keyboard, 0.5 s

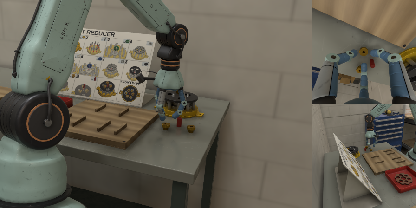R 54 356 1002, 0 100 1, 45 0 89, 37, tips 0 -26 147, 23 13 147, -23 14 147. Base. Camera 409, 2 31 95, 100 -6 0

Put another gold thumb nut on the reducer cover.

> f9
